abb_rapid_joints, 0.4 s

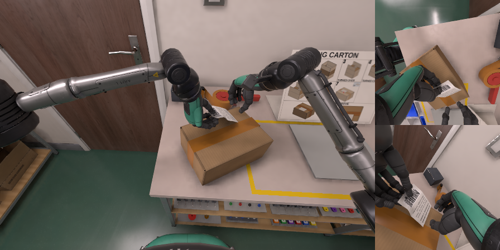R joints 34 37 -22 115 44 -86 12, 505 -169 1007, 3 1 -100, 91 42 3, 30, tips 15 24 124, 21 69 125, 4 70 125, -13 70 122, -27 72 109. L joints 82 28 -82 103 -100 70 13, 471 -79 1008, 38 -79 -49, 30 -40 87, 0, tips 15 -46 123, 21 -57 125, 5 -59 126, -12 -55 122, -28 -56 109. Torso joints 305. Base. Head 0 45. Camera 110 0 1358, 66 0 -75, 0 -100 0
T_ROB_R: MoveAbsJ [34.4,36.6,-21.6,115.2,43.9,-85.9,11.7], vmax, fine, tool0;
T_ROB_R: g_MoveTo 30.2;
T_ROB_R: Set_thumb [15.2,24.3,124.3];
T_ROB_R: Set_index [20.8,69.4,125.1];
T_ROB_R: Set_middle [4.4,69.5,125.0];
T_ROB_R: Set_ring [-12.6,69.9,121.6];
T_ROB_R: Set_little [-27.4,72.2,109.3];
T_ROB_L: MoveAbsJ [81.8,27.9,-82.1,102.9,-100.4,70.3,13.3], vmax, fine, tool0;
T_ROB_L: g_MoveTo 0.0;
T_ROB_L: Set_thumb [15.4,-46.2,122.7];
T_ROB_L: Set_index [20.7,-56.5,125.1];
T_ROB_L: Set_middle [5.0,-58.7,125.9];
T_ROB_L: Set_ring [-12.1,-55.0,121.9];
T_ROB_L: Set_little [-27.7,-55.8,109.5];
Set_torso [305.0];
Set_base [0.0,0.0,0.0];
Set_head [0.0,45.0];

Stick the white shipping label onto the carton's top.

T_ROB_R: MoveAbsJ [34.5,36.6,-21.7,115.1,43.9,-85.8,11.7], vmax, fine, tool0;
T_ROB_R: g_MoveTo 30.1;
T_ROB_R: Set_thumb [15.4,24.9,124.2];
T_ROB_R: Set_index [20.7,69.7,125.2];
T_ROB_R: Set_middle [4.4,69.7,125.1];
T_ROB_R: Set_ring [-12.7,70.4,121.6];
T_ROB_R: Set_little [-27.3,72.0,109.3];
T_ROB_L: MoveAbsJ [81.6,27.9,-82.3,102.8,-100.7,70.1,13.3], vmax, fine, tool0;
T_ROB_L: g_MoveTo 0.4;
T_ROB_L: Set_thumb [16.6,-55.0,119.0];
T_ROB_L: Set_index [20.2,-48.7,122.3];
T_ROB_L: Set_middle [5.1,-56.0,124.9];
T_ROB_L: Set_ring [-11.3,-54.3,121.9];
T_ROB_L: Set_little [-27.6,-55.9,109.5];
Set_base [-0.1,0.0,0.0];
